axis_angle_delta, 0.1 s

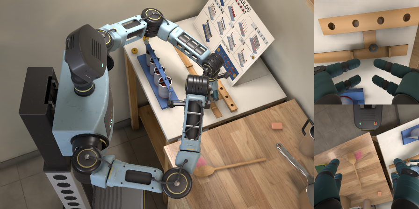R 411 -18 268, 0 0 -100, 0 100 0, 112, tips 19 -66 131, 19 66 131, -19 66 131, -19 -66 131. L 505 243 39, -1 0 -100, 29 -96 0, 22, tips 19 20 110, 19 -19 109, -19 -19 109, -19 19 109. Base. Camera 276 -747 1550, 1 53 -85, 100 -1 0

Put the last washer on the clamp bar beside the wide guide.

right position: 0.0 0.0 0.0; rotation: 0.97 -0.24 -0.05 0.1
left position: 1.6 -1.5 -1.7; rotation: 0.03 -0.22 0.98 4.3; thumb: 0.0 0.0 0.0; index: 0.0 -0.1 0.0; middle: 0.0 0.0 0.0; ring: 0.0 0.0 0.0
base: 0.0 0.0 0.0
